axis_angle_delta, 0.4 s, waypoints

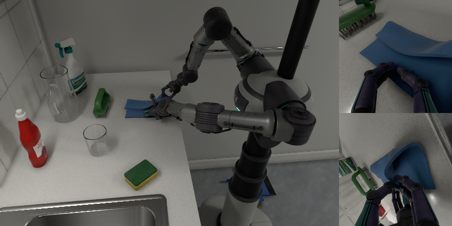R 357 -228 65, 59 -21 -78, -65 44 -62, 0, tips 0 -3 96, 8 3 97, -8 1 95. L 433 -184 16, 49 -62 -62, -85 -50 -17, 3, tips 0 8 96, 8 -7 96, -8 -7 97. Camera 431 700 715, -8 -78 -62, -99 10 1

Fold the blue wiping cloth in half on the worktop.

right position: 0.2 -1.9 0.5; rotation: 0.39 0.15 -0.91 15.0; thumb: 0.0 0.7 -0.4; index: 0.0 -0.7 -0.3; middle: 0.0 -0.2 -0.1
left position: 0.0 0.0 -0.1; rotation: 0.30 0.93 0.22 0.1; gripper: 0.4; thumb: 0.0 0.0 0.0; index: 0.0 0.0 0.0; middle: 0.0 -0.2 0.1
